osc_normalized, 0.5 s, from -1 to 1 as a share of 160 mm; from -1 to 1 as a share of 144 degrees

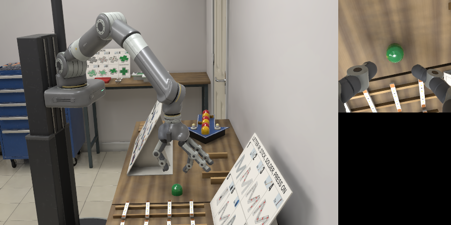R 617 -381 109, 3 1 -100, 100 -8 3, 53, tips 0 -39 175, 30 124 157, 0 37 178, -30 125 157. Base. Camera 873 -1678 700, -20 94 -28, 98 20 -3

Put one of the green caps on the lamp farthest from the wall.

[-0.001, -0.036, -0.106, 0.000, 0.000, 0.000, 0.29, 0.000, 0.000, 0.000, 0.000, 0.000, 0.000, 0.000, 0.000, 0.000, 0.000, 0.000, 0.000, 0.000, 0.000, 0.000]
